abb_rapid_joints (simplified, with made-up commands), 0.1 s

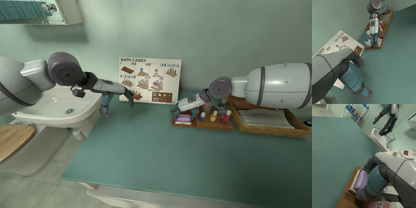R joints -42 117 57 117 103 -33 -40, 652 -208 50, 19 -3 -98, 20 98 1, 71, tips 21 11 153, 30 102 155, 6 103 155. L joints 116 60 -82 122 86 -57 5, 640 126 160, 0 0 -100, -54 84 0, 96, tips 21 0 154, 30 -116 155, 6 -117 155. Torso joints 370. Base. Head -6 41. Camera 239 -8 527, 75 -7 -66, -10 -100 0
T_ROB_R: MoveAbsJ [-41.9,117.1,57.0,116.8,102.6,-33.0,-39.7], v10, fine, tool0;
T_ROB_R: g_MoveTo 71.3;
T_ROB_R: Set_thumb [21.2,10.7,153.5];
T_ROB_R: Set_index [29.9,102.2,155.0];
T_ROB_R: Set_middle [6.0,102.7,155.1];
T_ROB_L: MoveAbsJ [116.1,59.7,-82.0,121.8,86.0,-57.1,5.4], v10, fine, tool0;
T_ROB_L: g_MoveTo 96.3;
T_ROB_L: Set_thumb [21.4,0.1,153.6];
T_ROB_L: Set_index [29.8,-116.1,154.8];
T_ROB_L: Set_middle [6.2,-117.1,154.6];
Set_torso [369.8];
Set_base [0.0,0.0,0.0];
Set_head [-5.7,41.4];

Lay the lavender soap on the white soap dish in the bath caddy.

T_ROB_R: MoveAbsJ [-41.9,117.0,56.9,116.9,102.5,-33.0,-39.5], v10, fine, tool0;
T_ROB_R: g_MoveTo 71.1;
T_ROB_R: Set_thumb [21.3,11.5,153.5];
T_ROB_R: Set_index [29.9,103.0,154.9];
T_ROB_R: Set_middle [6.0,103.6,155.0];
T_ROB_L: g_MoveTo 96.4;
T_ROB_L: Set_thumb [21.4,0.8,153.6];
T_ROB_L: Set_index [29.8,-116.3,154.8];
T_ROB_L: Set_middle [6.2,-117.0,154.6];
